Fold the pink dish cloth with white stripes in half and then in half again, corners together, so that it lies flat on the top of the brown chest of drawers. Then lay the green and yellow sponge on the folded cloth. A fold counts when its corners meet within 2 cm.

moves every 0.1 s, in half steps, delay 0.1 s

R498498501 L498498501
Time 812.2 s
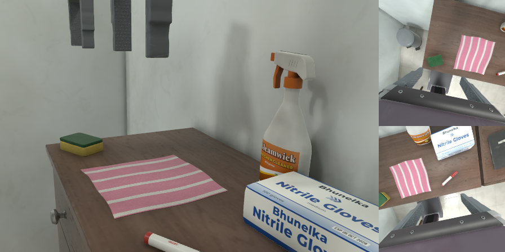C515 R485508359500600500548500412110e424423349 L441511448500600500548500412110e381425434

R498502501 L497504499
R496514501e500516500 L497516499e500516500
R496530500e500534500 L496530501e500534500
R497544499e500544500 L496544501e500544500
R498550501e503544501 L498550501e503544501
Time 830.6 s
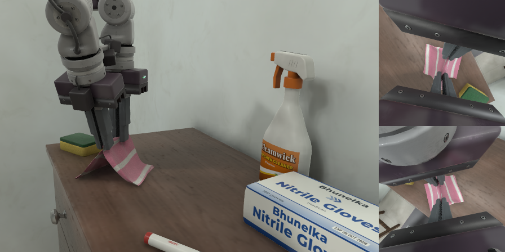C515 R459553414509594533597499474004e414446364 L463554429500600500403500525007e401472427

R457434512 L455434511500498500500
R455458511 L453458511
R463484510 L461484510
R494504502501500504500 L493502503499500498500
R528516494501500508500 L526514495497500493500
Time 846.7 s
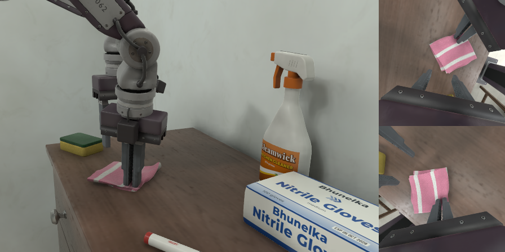C515 R472574405493599516598509485007e434465371 L464563435500600500416500446060e403477430

R444502472499486503500
R444502472499486503500
R443502474499486503500
R445502474499488503500
R450500476501488502500
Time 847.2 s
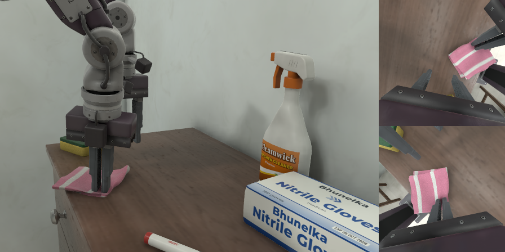C515 R457574397491599514599510498007e429458368 L464563435500600500416500446060e403477430

R459502481501490502500
R477502490
R490500495
R496502500498500501500
hold
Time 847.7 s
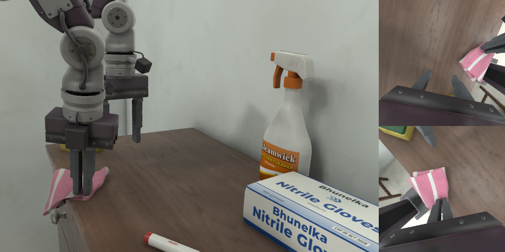C515 R453574395490599514599510501007e427455367 L464563435500600500416500446060e403477430

hold
hold
R495502498501488502500
R495502498501474502500
R493502498500466500500
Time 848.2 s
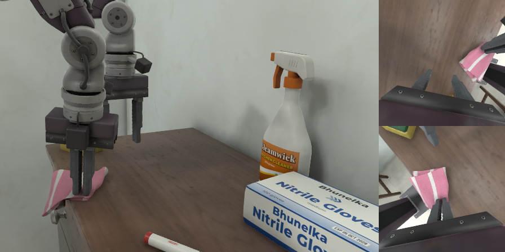C515 R453574395488598512599510513007e427456367 L464563435500600500416500446060e403477430

R493502498500464500500
R493500498500466500500
R493502498500470500500
R496502500500480500500
hold
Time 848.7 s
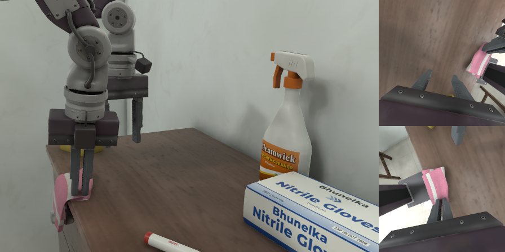C515 R452574395486599509593510536006e428457368 L464563435500600500416500446060e403477430

hold
hold
hold
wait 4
R509502507
R522502513
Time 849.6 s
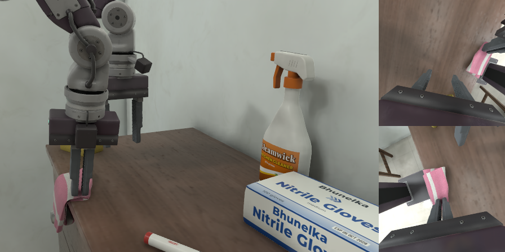C515 R453574395486599509592510537006e428457369 L464563435500600500416500446060e403477430

R534500517
R538502520
R538502520
R538500520500502500500
R538500520502514499500
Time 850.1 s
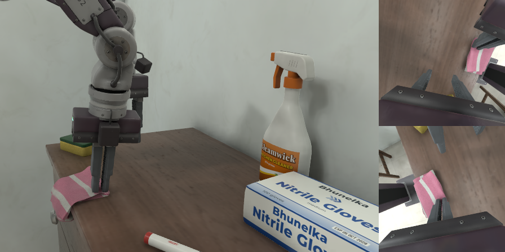C515 R462574400485598509592511537006e432463371 L464563435500600500416500446060e403477430

R538500520502526499500
R537500518502534499500
R538500520500536500500
R538500520500536500500
R537500518501536497500
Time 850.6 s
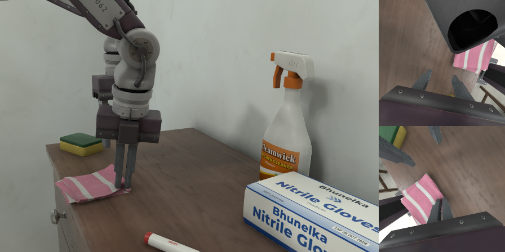C515 R472574405487598512599511509006e436468372 L464563435500600500416500446060e403477430

R532500518501534497500
R527500515502528499500
R516500509500518500500
hold
R501500502
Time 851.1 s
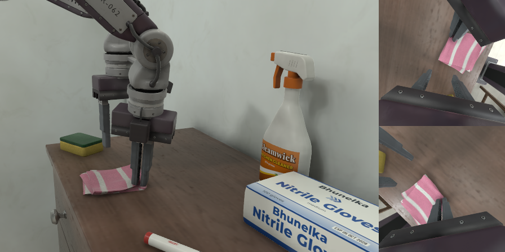C515 R479574408491598515599511489006e438471372 L464563435500600500416500446060e403477430

hold
hold
hold
L484498491499488498497
L471498481497474497496
L465498475497468497500
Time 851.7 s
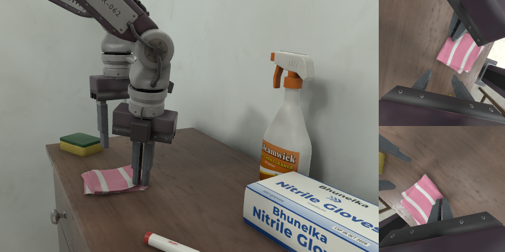C515 R479574408491598515599511489006e438471372 L462563433501600499421500438056e401472429

L461500472497464497500
L463502469497464497500
L465504469497464499495
L466508466497464499500
L466510466497464497500
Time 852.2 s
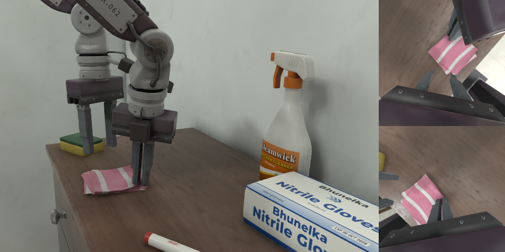C515 R479574408491598515599511489006e438471372 L452565424505600498449501414051e395463425

L468510467497466497500
L474508471497472499500
L485504482497484499500
hold
hold
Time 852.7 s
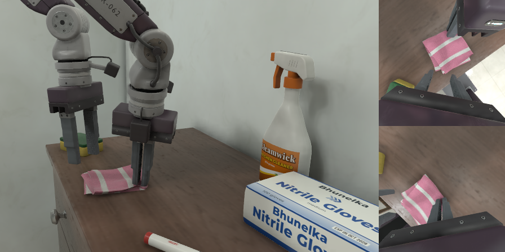C515 R479574408491598515599511489006e438471372 L448566419507600497464500407051e392459422

hold
hold
L498520501503500507493
L497542503505500513500
L497546503504500511500
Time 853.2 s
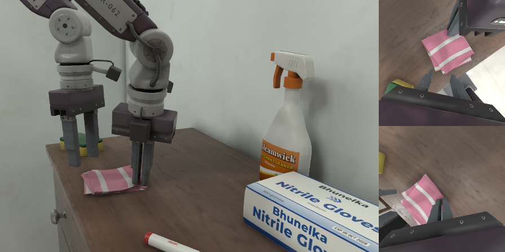C515 R479574408491599515599511489006e438471372 L448571419502600499464499407044e396464422

L498534501
L497518499
hold
L498504501
L498504501500500500493
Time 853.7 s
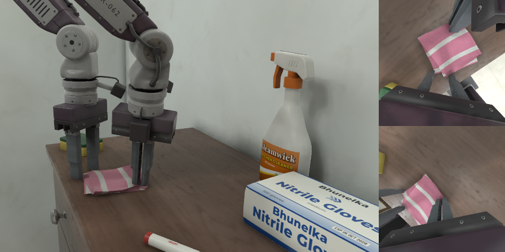C515 R479574408491598515599511489006e438471372 L448575419500600500464500407044e398467422

hold
hold
hold
L496504501500500500494
hold
hold
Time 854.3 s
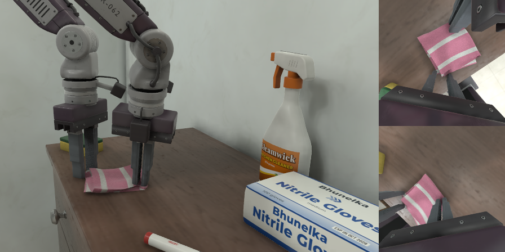C515 R479574408491598515599511489006e438471372 L448575419501600499464500407032e398467422

hold
L496504500501500502494
hold
hold
hold
L496504501500500500494
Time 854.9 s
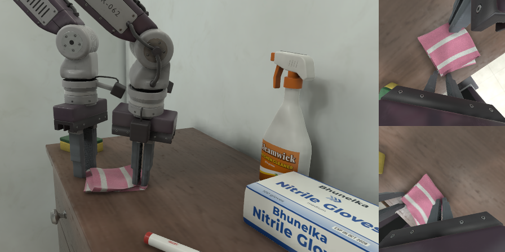C515 R479574408491598515599511489006e438471372 L448575419500600500464500407026e398467422

hold
hold
hold
L494504502501500502493
hold
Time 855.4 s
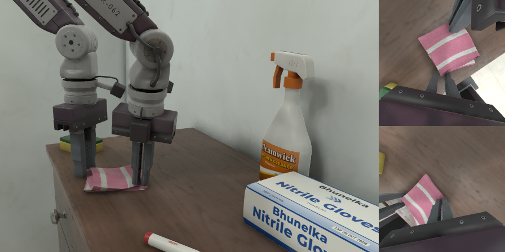C515 R479574408491598515599511489006e438471372 L448575419500600500464500407013e398467422

hold
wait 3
L489496504
L483486506500500500515
L483472506
L487460505500500500531
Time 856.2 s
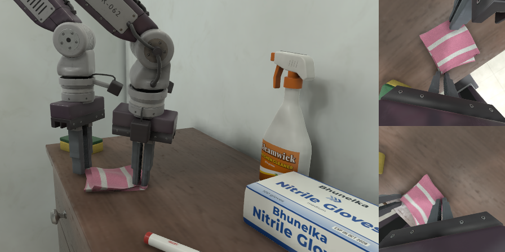C515 R479574408491598515599511489006e438471372 L445572420501600499464500407021e396463422

L494458502
L501462497
L503478497
L502492499
hold
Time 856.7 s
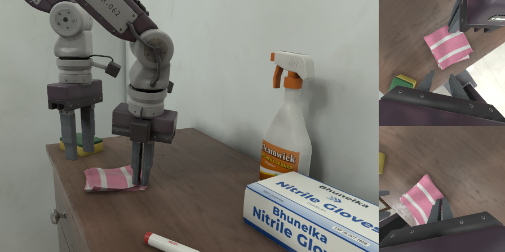C515 R479574408491598515599511489006e438471372 L445565420500600500464500407044e393460422

hold
hold
R492482497499496498500 L489486517500506500500
R485464493499492496500 L482474537500510500519
R470454488498484494500 L475470559500512500500
R455456478495474491500 L472474573500514500528
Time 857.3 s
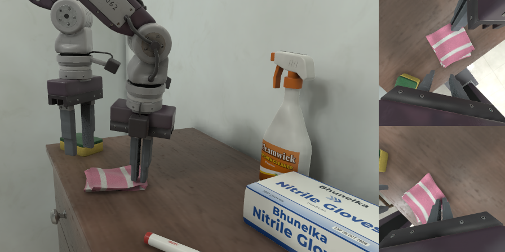C515 R477570407492599514599509493007e434465371 L443562425500600499459500409063e390457426

R446468471494470489500 L471480582502516499500
R439482468495470491500 L473486585502514499512
R439498468495472493500 L476492582501514502500
R444512470493476494500 L478498577501514502500
R457522476 L481502563503512501500
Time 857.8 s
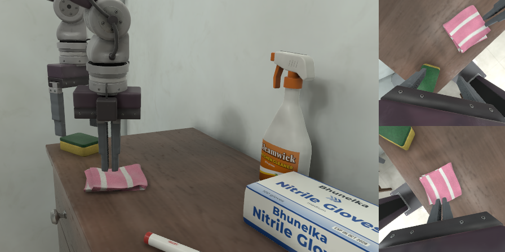C515 R462565399498600508598501518007e423453368 L437558447500600499447499415092e385454436

R468526484497496499500 L484504547502508499500
R483528494 L490502525502504499500
R491526499
R494524502
R497522503
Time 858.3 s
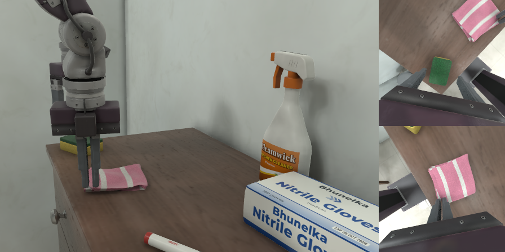C515 R457572397499600507598500522007e424455370 L434559455500600499443500418092e384454439

R497514503
R498502501
R499482498
R502464499
R511446500
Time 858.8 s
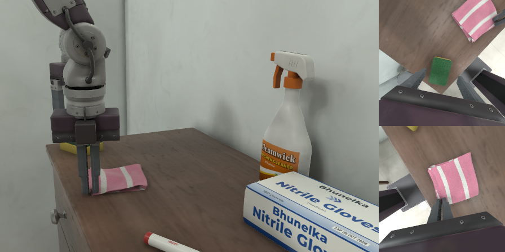C515 R457572397499600507598500522007e424454370 L434559455500600500443500418092e384454439

R517436500
R525440499
R527454498
R519474499
hold
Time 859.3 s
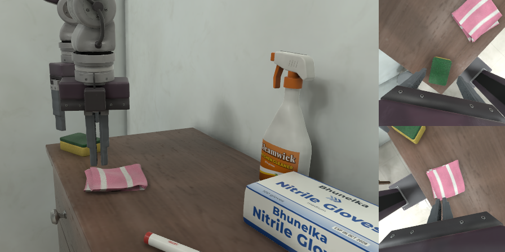C515 R463558397499600507598500522007e421451366 L434559455500600500443500418092e384454439

hold
hold
R506482483
R518466463498500501500
R529454440497500499500
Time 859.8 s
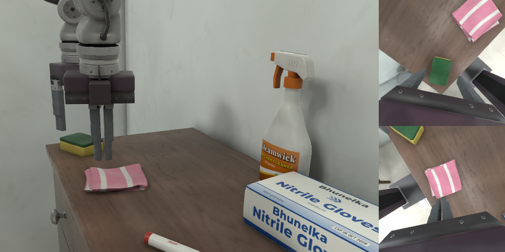C515 R466554392499600506598500522007e421449364 L434559455500600500443500418092e384454439

R535452424495500498500 L497502499
R539454412493500498500 L497518503500498500500
R542460407 L497536510
R543468405496500500500 L499548509500498500500
R540476408493500498500 L500552504
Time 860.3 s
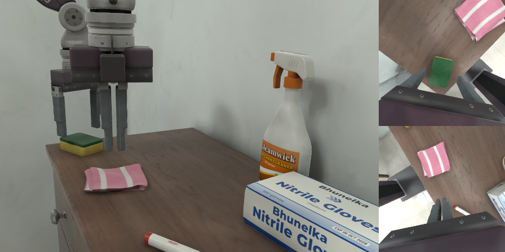C515 R476544371499600503598500522007e421447353 L434566456500600499444499417092e387457441

R532484421 L498546501
R524490440 L496534500
R512494465 L498516501
R504496488497500499500 L498504501
hold
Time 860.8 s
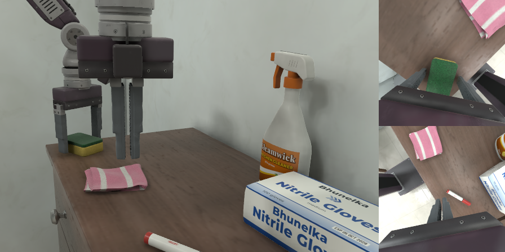C515 R481542358500600501598500522007e424448349 L434573456500600500444500417092e391461442

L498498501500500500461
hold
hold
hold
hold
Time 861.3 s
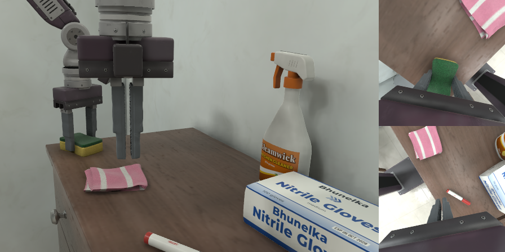C515 R481542358500600500598500522007e424448349 L434573457500600500444500417055e391461442

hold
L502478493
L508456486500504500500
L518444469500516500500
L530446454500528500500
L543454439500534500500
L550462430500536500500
